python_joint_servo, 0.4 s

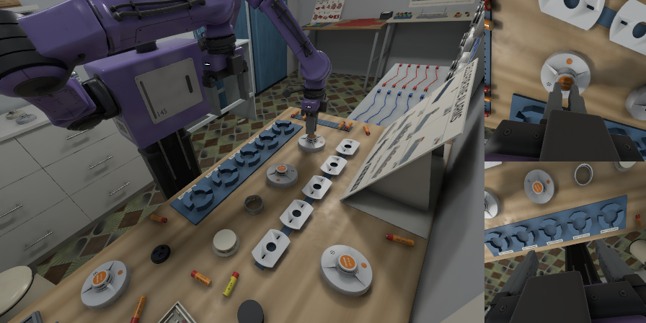R joints 123 16 88 103 87 110 -129, 357 33 257, 0 0 -100, 0 -100 0, 94. L joints 149 -7 -12 116 32 -42 -1, 451 300 67, 0 0 -100, 21 -98 0, 14. Torso joints 730. Base. Camera 770 -317 485, -59 51 -62, 72 68 -13
right.servo_j([2.141, 0.284, 1.538, 1.801, 1.517, 1.913, -2.250])
right.gripper.move(0.094)
left.servo_j([2.599, -0.117, -0.217, 2.017, 0.550, -0.740, -0.021])
left.gripper.move(0.014)
torso.move(0.730)
base.move(0.000, 0.000, 0.000)

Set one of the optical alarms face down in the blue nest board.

left.servo_j([2.599, -0.116, -0.217, 2.018, 0.550, -0.739, -0.022])
left.gripper.move(0.008)
